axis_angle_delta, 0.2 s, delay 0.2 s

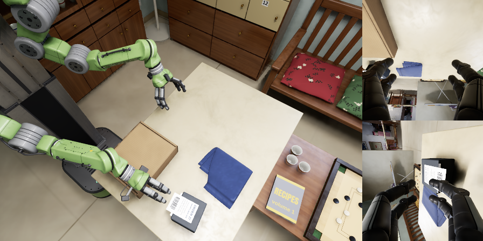R 736 29 159, 86 16 -48, -47 -8 -88, 24, tips 18 -20 147, 18 20 147, -18 21 146, -18 -20 147. L 501 391 213, 50 0 -87, 0 100 0, 113, tips 18 64 146, 18 -64 146, -18 -64 147, -18 64 147. Base. Camera 904 -45 995, -33 40 -86, 80 61 -2

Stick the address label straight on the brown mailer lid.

right position: 0.0 0.0 -2.8; rotation: 0.98 -0.19 -0.09 0.1; gripper: 2.5; thumb: 0.0 0.0 0.0; index: 0.0 0.0 0.0; middle: 0.0 0.0 0.0; ring: 0.0 0.0 0.0
left position: 0.0 0.0 -2.9; gripper: 11.3; index: 0.0 0.0 0.0; middle: 0.0 0.0 0.0; ring: 0.0 0.0 0.0
base: 0.0 0.0 0.0
